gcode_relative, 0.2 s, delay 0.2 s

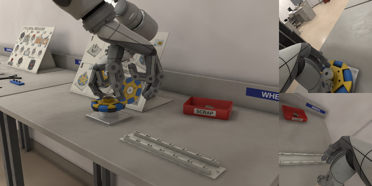R 450 -163 968, 0 0 -100, 98 -20 0, 38, tips 14 23 134, 25 78 136, 7 78 135, -11 44 71. L 490 147 885, 1 1 -100, 97 -24 0, 31, tips 15 -27 133, 26 -75 135, 6 -74 134, -11 -46 61. Camera 243 -661 1114, 39 88 -26, 91 -40 0

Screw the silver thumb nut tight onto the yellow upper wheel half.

T1 G91 G1 X0.0 Y0.0 Z0.0 A0.0 B0.0 C0.0 S38.5
T2 G91 G1 X-0.5 Y-0.1 Z0.1 A0.1 B-0.2 C22.2 S36.5
T2 M100 (thumb) 0.3 -1.6 0.8
T2 M100 (middle) 1.0 1.1 -0.2
T2 M100 (ring) 0.1 0.1 2.3
